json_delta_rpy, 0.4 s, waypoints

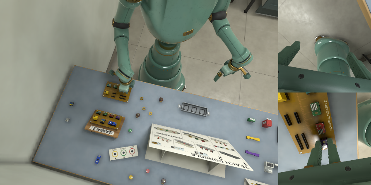R 206 -378 854, 0 -1 -100, -78 63 -1, 15. L 372 176 879, 0 0 -100, 0 -100 0, 110. Base. Camera 616 -485 1896, -32 15 -94, 41 91 0

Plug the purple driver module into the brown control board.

{"right": {"position": {"x": 0.1, "y": -0.1, "z": -0.3}, "grip": 0.33}, "left": {"position": {"x": 0.2, "y": 0.3, "z": -0.3}}}
